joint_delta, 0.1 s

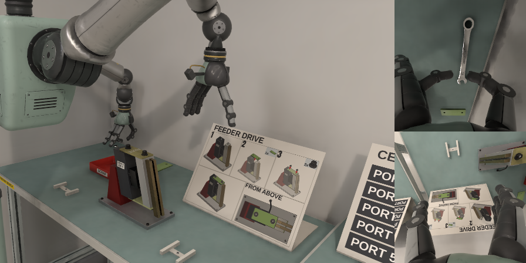R joints -12 126 23 124 -74 33 51, 405 -371 366, 0 0 -100, 0 100 0, 126, tips 0 -75 145, 23 74 147, 0 74 147, -23 74 147. L joints 91 35 -125 64 -58 15 -53, 624 358 56, 0 -1 -100, 100 8 0, 24, tips 0 22 129, 23 -98 133, 0 -20 130, -23 -98 133. Torso joints 755. Base. Camera -320 -1013 598, 70 66 -28, 70 -71 6

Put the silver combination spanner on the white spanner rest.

L495493497492503498496501t500500500i500496496m500500500r500496496 B500500500
